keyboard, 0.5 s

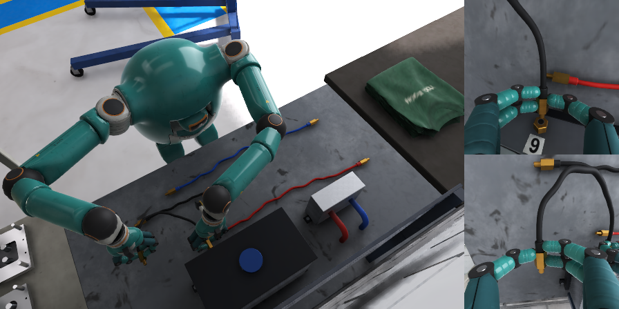R -300 885 213, 11 99 -5, 85 -7 53, 9, tips 0 -16 129, 12 9 131, -12 12 130. L -126 955 260, -21 95 -21, 84 29 47, 9, tips 0 16 129, 12 -10 130, -12 -12 130. Base. Camera 998, -4 86 52, 100 5 0

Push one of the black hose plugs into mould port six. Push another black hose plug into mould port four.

R> x9 index 0 -1 -1 L> d6 s11 x9
